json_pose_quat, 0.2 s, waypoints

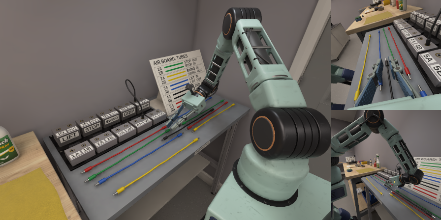R 412 -126 57, 10 89 -44, 99 -11 1, 20. Base. Camera 42 395 518, 53 -67 -52, -77 -64 4
{"arm": {"position": [0.412, -0.126, 0.057], "rotation": [0.353, -0.629, -0.568, -0.396], "gripper": 0.020}, "base": [0.000, 0.000, 0.000]}

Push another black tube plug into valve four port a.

{"arm": {"rotation": [0.354, -0.629, -0.570, -0.393]}}
